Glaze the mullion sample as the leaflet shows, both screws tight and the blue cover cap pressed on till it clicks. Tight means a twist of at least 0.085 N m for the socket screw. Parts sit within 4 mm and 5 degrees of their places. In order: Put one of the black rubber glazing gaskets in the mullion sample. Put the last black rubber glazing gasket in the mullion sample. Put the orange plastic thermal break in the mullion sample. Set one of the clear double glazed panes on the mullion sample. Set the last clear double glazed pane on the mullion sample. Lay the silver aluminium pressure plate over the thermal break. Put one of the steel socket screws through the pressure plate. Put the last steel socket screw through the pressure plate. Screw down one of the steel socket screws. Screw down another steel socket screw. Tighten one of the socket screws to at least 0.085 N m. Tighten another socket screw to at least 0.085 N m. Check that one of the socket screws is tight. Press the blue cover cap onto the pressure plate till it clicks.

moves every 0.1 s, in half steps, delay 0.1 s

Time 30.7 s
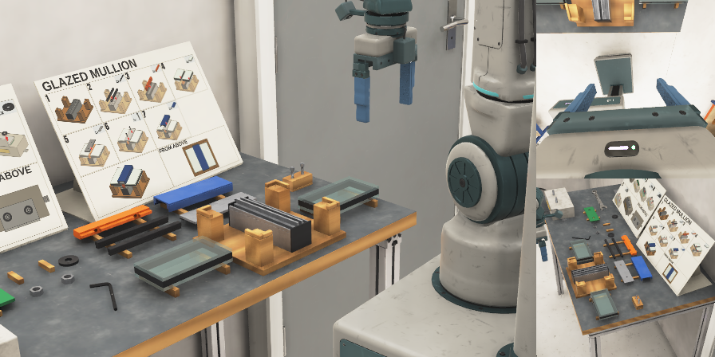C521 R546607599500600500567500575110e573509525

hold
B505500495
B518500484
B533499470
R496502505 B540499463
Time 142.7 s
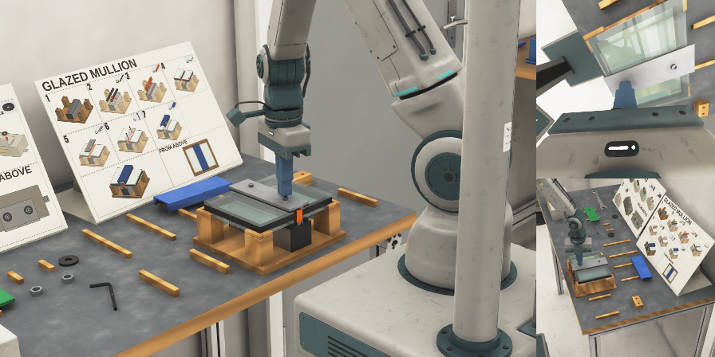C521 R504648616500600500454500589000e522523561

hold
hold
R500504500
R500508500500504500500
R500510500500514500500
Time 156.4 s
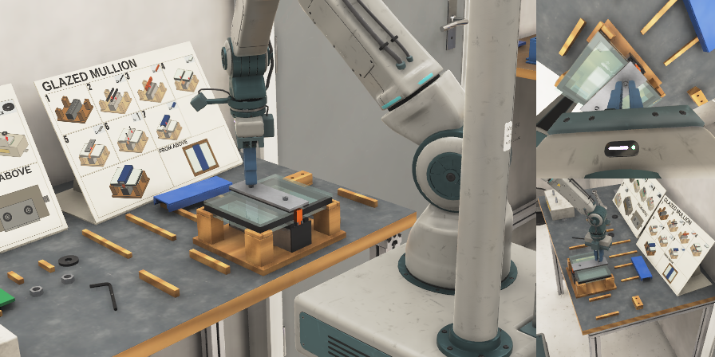C521 R489648632500600500484500599011e508534567

R500500500500466500500
R500500500500478500500
R500500500500488500500
R500500500500494500500
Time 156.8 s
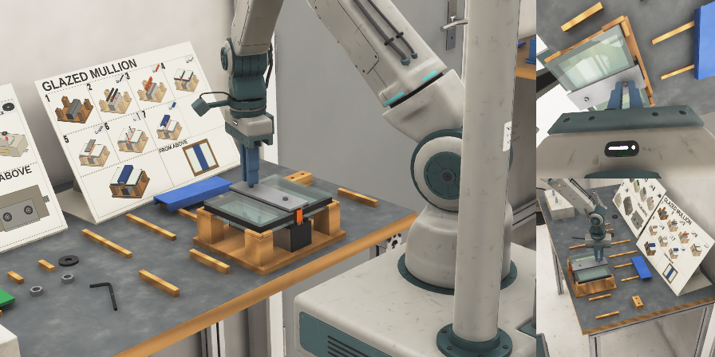C521 R489648632500600500456500590011e511533569

hold
hold
hold
R500500500500500500489
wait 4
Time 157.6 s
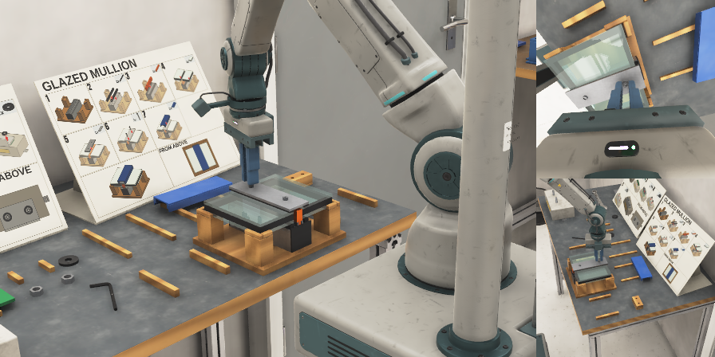C521 R489648632500600500454500589011e511533569

hold
R500502500
R500506500500502500500
R500510500500508500500e490508499
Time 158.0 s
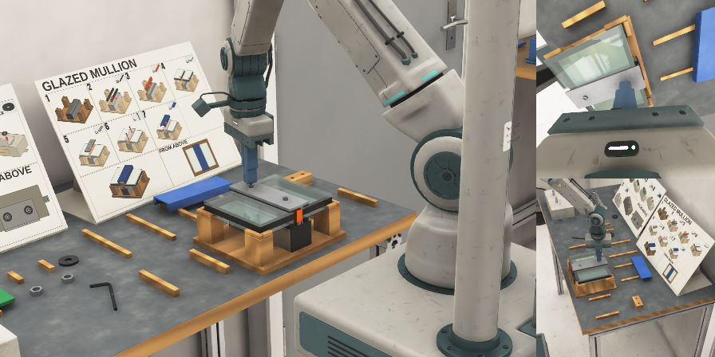C521 R489648632500600500454500589000e511533569

R500510500500518500500e487508496
R501510498500534500500e485510495
R501514498500554500500e481512494
R499516497498576499500e472518489
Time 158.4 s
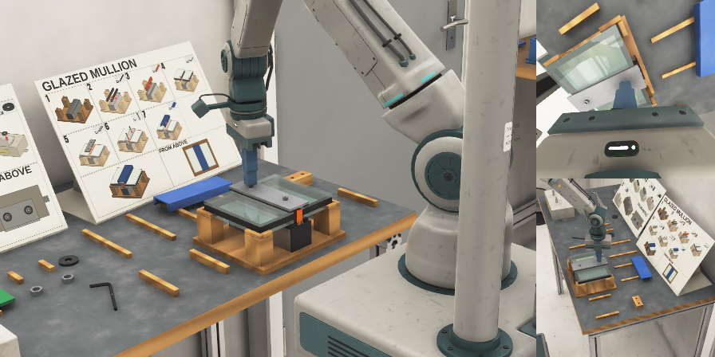C521 R489649632500600500466500594000e510534568

R497520495498598499500e463524484
R497524495498610499500e459528482
R497526495500614500500e458530482
R497528495498614499500e457534484
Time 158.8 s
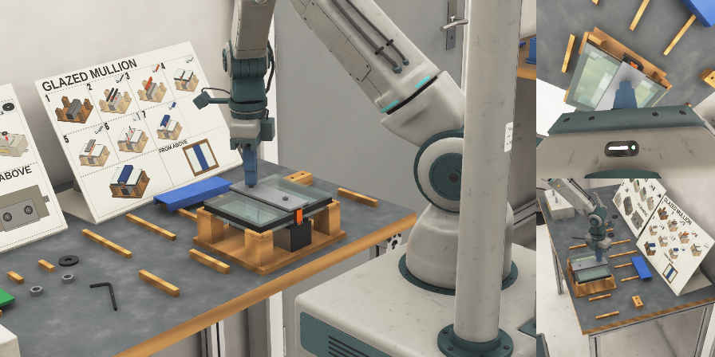C521 R489649632500600501528499596000e504537564

R496530494498614499500e457538484
R493532496498614499500e457540484
R491532495498614499500e457540484
R491532495497614501500e457542484
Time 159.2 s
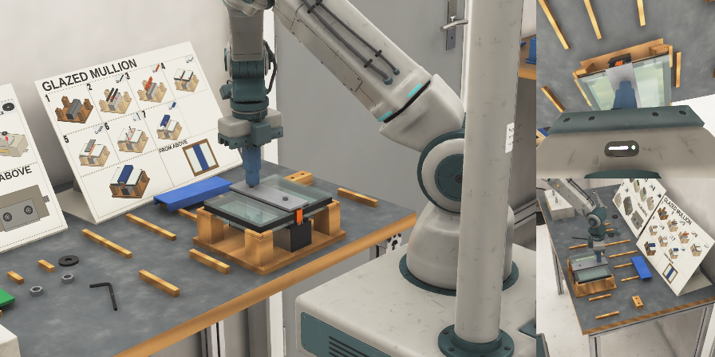C521 R490649632500600501588500547000e497542560

R489532496499614502500e458544482
R489530496500590500500
R489530496498548499500
hold
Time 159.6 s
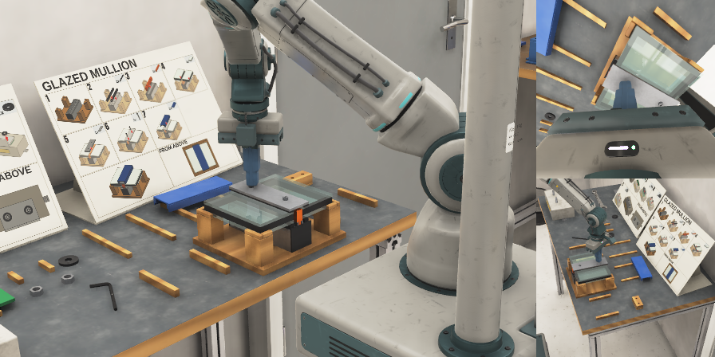C521 R490649632500600501597500475000e491547555

hold
hold
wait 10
R489522496
R489514496
